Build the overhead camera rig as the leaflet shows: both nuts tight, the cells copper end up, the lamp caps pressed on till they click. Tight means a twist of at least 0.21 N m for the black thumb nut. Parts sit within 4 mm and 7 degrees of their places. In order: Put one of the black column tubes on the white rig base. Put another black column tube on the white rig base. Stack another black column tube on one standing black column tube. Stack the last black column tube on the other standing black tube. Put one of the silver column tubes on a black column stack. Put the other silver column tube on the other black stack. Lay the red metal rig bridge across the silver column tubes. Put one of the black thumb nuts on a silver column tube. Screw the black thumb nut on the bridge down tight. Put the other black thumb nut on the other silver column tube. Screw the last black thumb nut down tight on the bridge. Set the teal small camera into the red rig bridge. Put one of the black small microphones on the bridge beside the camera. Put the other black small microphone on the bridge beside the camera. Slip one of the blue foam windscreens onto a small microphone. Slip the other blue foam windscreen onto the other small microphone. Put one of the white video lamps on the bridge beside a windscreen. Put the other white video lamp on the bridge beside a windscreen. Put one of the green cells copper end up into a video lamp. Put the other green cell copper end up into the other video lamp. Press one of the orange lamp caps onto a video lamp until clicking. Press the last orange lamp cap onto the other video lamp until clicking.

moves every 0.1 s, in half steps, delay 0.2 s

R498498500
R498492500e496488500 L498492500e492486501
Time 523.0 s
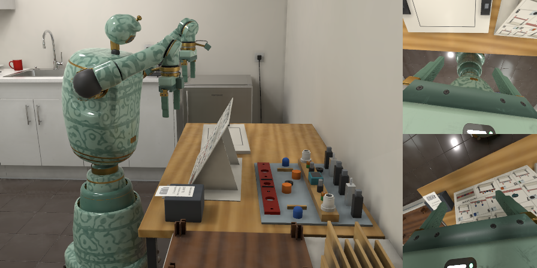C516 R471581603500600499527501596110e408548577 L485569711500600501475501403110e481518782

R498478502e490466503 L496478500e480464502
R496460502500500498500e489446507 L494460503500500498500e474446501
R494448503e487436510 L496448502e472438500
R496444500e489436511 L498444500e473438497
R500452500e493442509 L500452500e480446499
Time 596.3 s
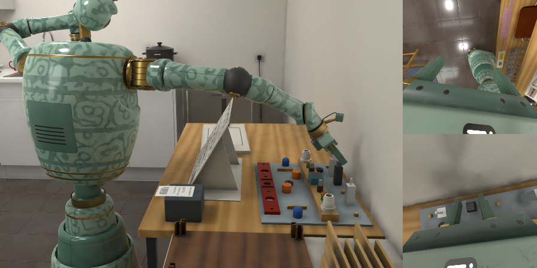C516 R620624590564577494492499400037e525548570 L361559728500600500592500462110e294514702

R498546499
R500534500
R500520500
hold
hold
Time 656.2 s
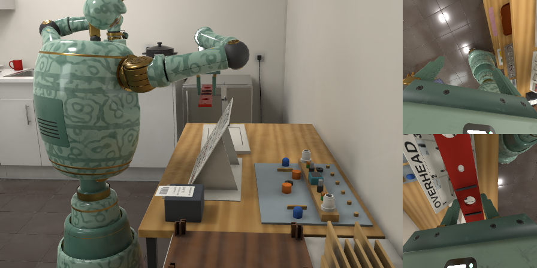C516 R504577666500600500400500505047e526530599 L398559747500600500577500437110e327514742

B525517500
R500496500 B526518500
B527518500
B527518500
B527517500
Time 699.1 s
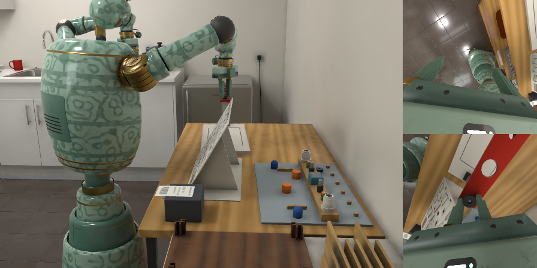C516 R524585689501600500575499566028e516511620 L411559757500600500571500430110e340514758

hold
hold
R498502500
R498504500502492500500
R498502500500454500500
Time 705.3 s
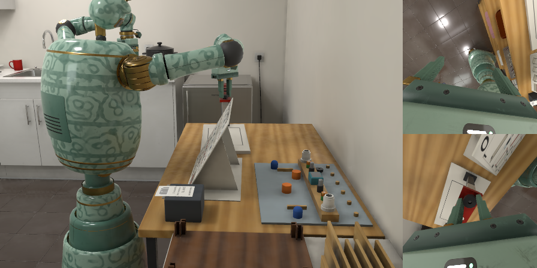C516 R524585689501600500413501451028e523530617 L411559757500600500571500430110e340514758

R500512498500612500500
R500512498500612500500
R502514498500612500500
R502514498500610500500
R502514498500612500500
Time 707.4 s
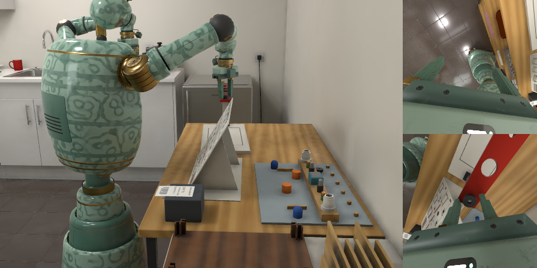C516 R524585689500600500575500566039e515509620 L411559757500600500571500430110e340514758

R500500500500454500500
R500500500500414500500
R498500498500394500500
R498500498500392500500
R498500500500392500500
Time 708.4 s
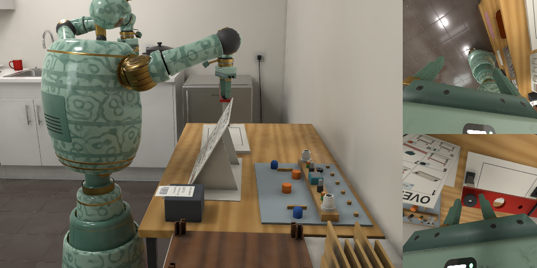C516 R524585689500600500454500589039e521521617 L411559757500600500571500430110e340514758

R500500500500392498500
R500500500498390500500e504522504
R500500500498390500500
R498500500500392500500
R498500500500392500500
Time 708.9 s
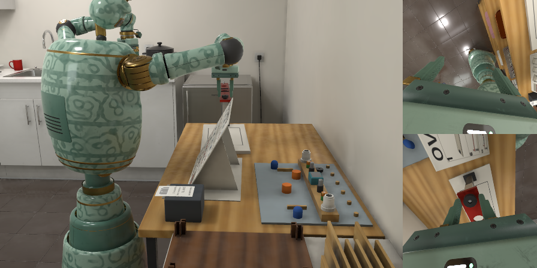C516 R524584689501600500400501497039e523530617 L411558757500600500571500430110e340514758

R498500500500392500500
R500500500500390500500
R500500498500390500500
R498500498500392500500
R498500500500392500500
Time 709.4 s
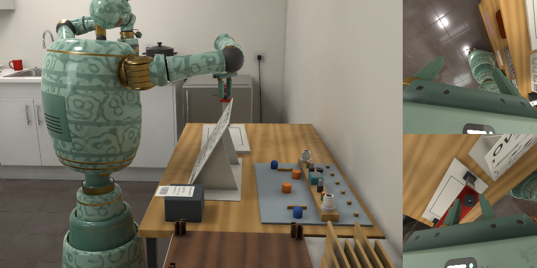C516 R524585689500600500449500414039e524538618 L411559757500600500571500430110e340514758

R498500500500392500500
R500500500500390500500
R500498500500390500500
R500498500500392498500
R498500500502392498500
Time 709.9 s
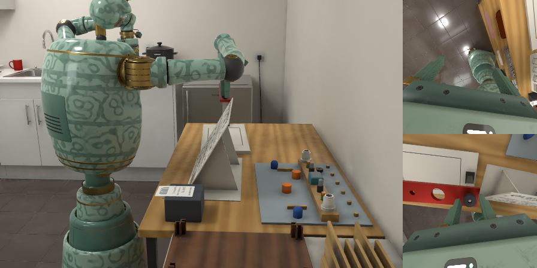C516 R524585689500600500537499407039e524545619 L411559757500600500571500430110e340514758

R498500500500390500500
R500500498500392500500e498518506
R500500500500400500500e500504500
R500500500500436500500
hold
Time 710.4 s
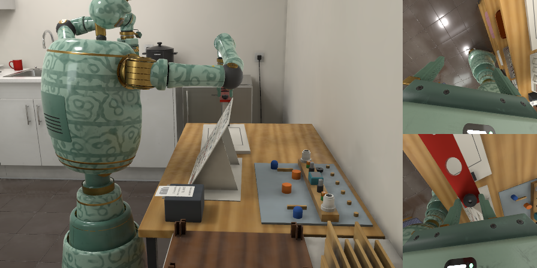C516 R524585689501600500598499482039e523552621 L411559757500600500571500430110e340514758

R498498498
hold
R500500498500500500460
R500500500
hold
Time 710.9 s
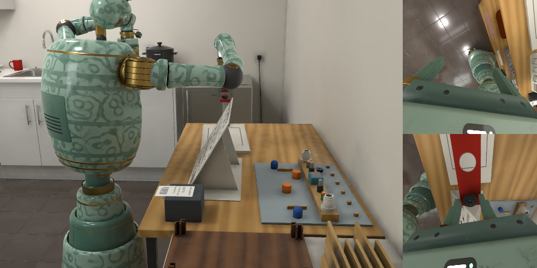C516 R524585689501600500599499511031e523552621 L411559757500600500571500430110e340514758

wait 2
R500504500
R500510500
hold
R500510500500508500500
R500510500500544500500
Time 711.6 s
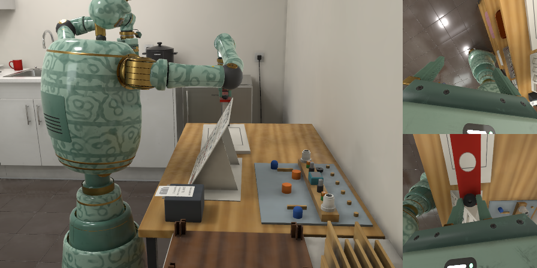C516 R524585689501600500599499511028e523552621 L411558757500600500571500430110e340514758

R500512498500582500500
R500512498500602500500
R500512498500606500500
R500512498500606502500
R500512498500606502500
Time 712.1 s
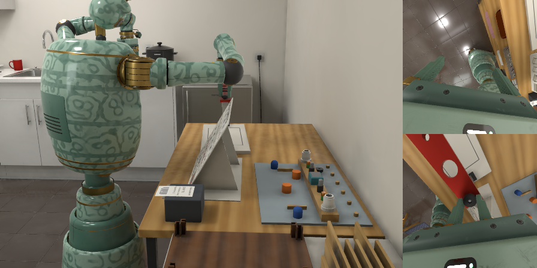C516 R524585689501600500588499453028e524547620 L411559757500600500571500430110e340514758

R500512500500608502500
R500512498500608502500
R500512498500608502500
R500512498500606502500
R500512500500608502500
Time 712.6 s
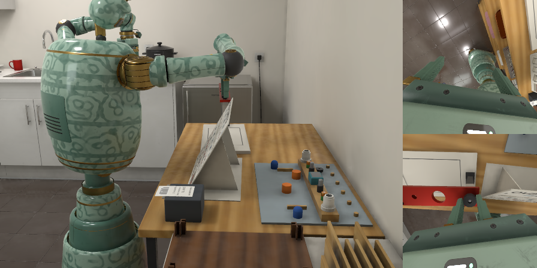C516 R524585689501600500510500401028e524539618 L411559757500600500571500430110e340514758

R500512498500608502500
R500512498500608502500
R502512498500606500500
R502512498500606500500
R502512498500608500500
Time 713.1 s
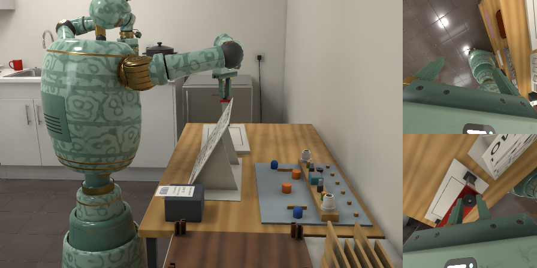C516 R524585689501600500418501443028e523531617 L411559757500600500571500430110e340514758

R502512498500608500500
R502512498500608502500
R502512498500608500500
R500512498498600500500
R500512498498564500500
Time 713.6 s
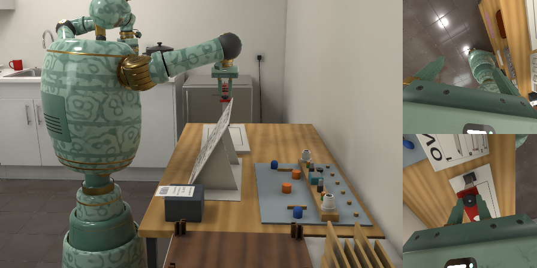C516 R524585690501600500407501537028e521523617 L411559757500600500571500430110e340514758

hold
hold
hold
R502512498500532500500
R502512498500562500500
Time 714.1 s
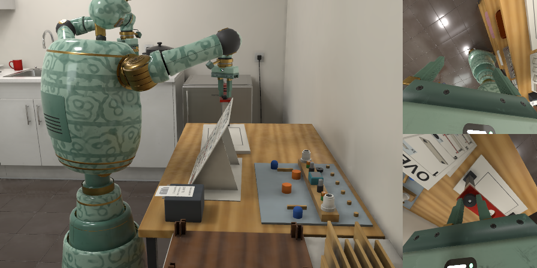C516 R524585690501600500421501561028e521521618 L411559757500600500571500430110e340514758

R500512498500572500500
R500512498500574500500
R502512498500574502500
R502512498500574502500
R500512498500574500500e498496502
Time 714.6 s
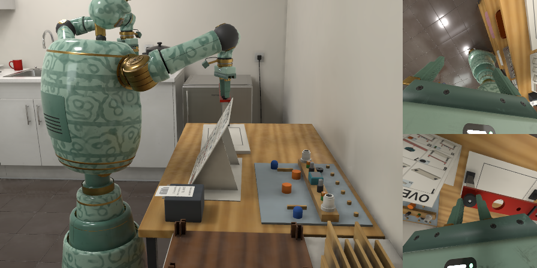C516 R524585690501600500471500596028e519516619 L411559757500600500571500430110e340514758

R500512498500570500500
R502512498500546502500
R502512498
hold
hold
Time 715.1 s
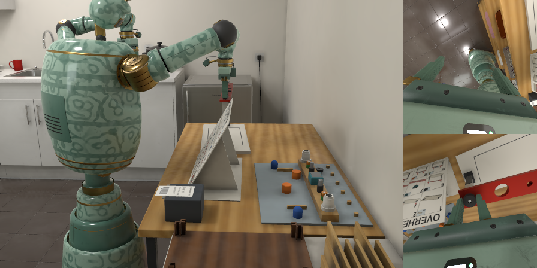C516 R524585690501600500516500599028e518514619 L411558757500600500571500430110e340514758

R500512498500520500500e508518498
R500512498500534500500e508518500
R502512498498528500500
hold
hold
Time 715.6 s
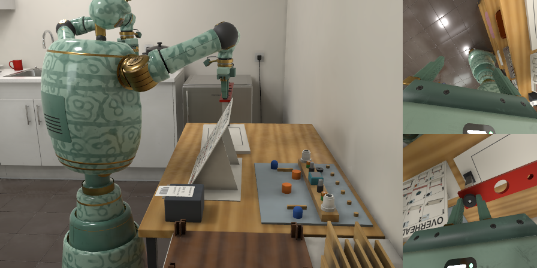C516 R524585690501600500530500595028e518516619 L411558757500600500571500430110e340514758

hold
R502504498
R500498498500502500514
R500496498500502500511
hold
hold
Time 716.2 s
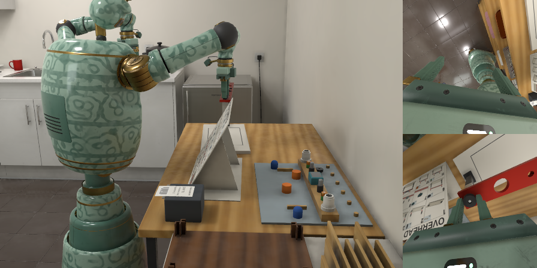C516 R524585689501600500531500595041e518516618 L411559757500600500571500430110e340514758

R500500500500494500500
R500500500500456500500
R500500500500416500500
R500500498500398500500
R500500498500394500500
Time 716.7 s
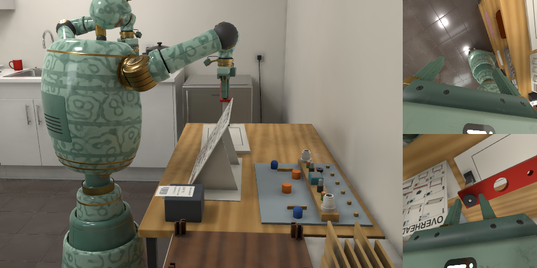C516 R524585689501600500511500599039e520518618 L411559757500600500571500430110e340514758

R498500500500392500500
R498500500500392500500
R500500500500394500500
R500496500500402500500
R500482498500438500500
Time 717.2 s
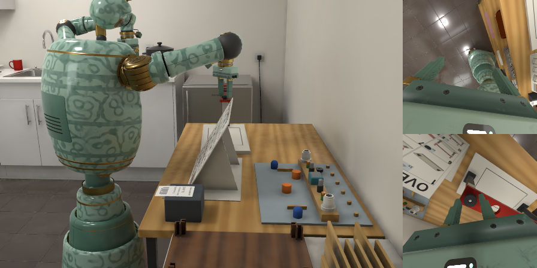C516 R524585689500600500429500571039e522525617 L411559757500600500571500430110e340514758

R500464494498476498500
R512450478498490498500
R526448456496488498500
R542458430496482498500
R552468412494474498500
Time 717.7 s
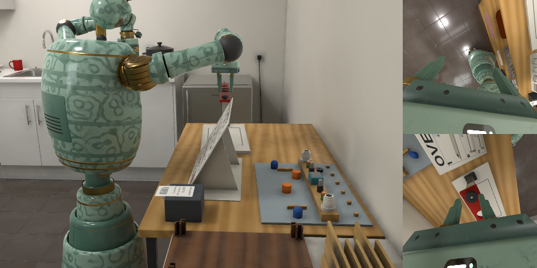C516 R526576686501600499404501527039e522524613 L411559757500600500571500430110e340514758

R558472402492472498500
R560472402492472498500
R558474402492472498500
R556476400492472498500
R552478398492470496500
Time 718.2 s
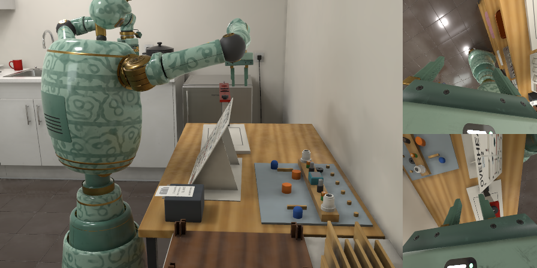C516 R539569665504600495400504506039e523525598 L411559757500600500571500430110e340514758

R550480398492470496500
R546484396492472496500
R543486394492472496500
R539490392492472498500
R535492390492472498500
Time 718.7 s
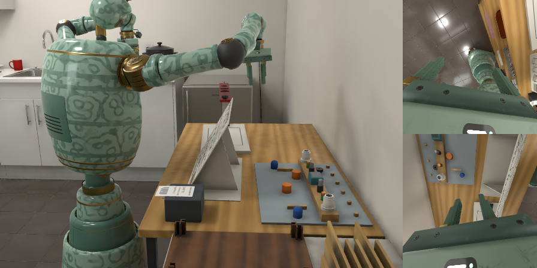C516 R554563635509599490403506477039e519529576 L411559757500600500571500430110e340514758

R533496388492472496500
R529498388494472496500
R529498388492470496500
R527500388492470496500
R527500388492472496500
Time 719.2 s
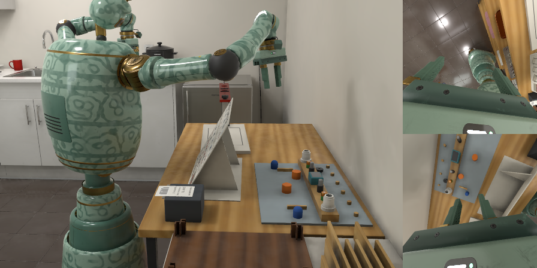C516 R562561608513598488411506454039e514535563 L411559757500600500571500430110e340514758

R527500386492472496500
R529498386492472496500
R529498386492472496500
R527498386492472496500
R527498388492472496500
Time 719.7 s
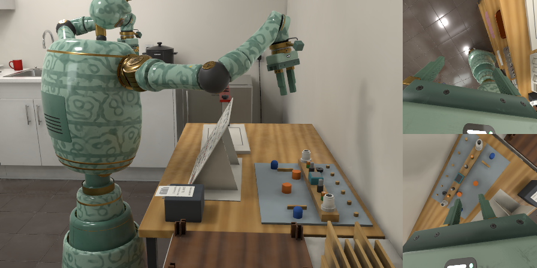C516 R570561575520597485429504429039e504543550 L411559757500600500571500430110e340514758

R527498392492472494500
R526498398494474494500
R520498422494482496500
R514498446494488498500
R508498474496494498500
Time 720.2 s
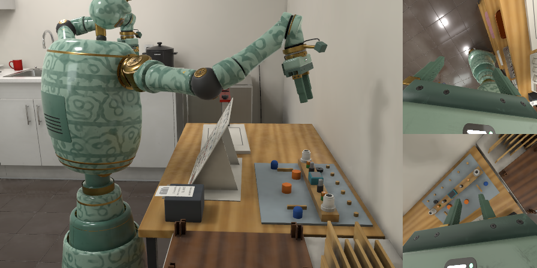C516 R576561549525596486448501415039e501545546 L411559757500600500571500430110e340514758

hold
R500498498500500498500
hold
hold
hold
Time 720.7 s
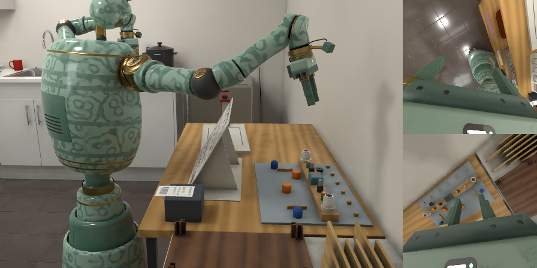C516 R577561542527595485453500412039e501545546 L411559757500600500571500430110e340514758

hold
R500500502
hold
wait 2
B501500504
B503502517
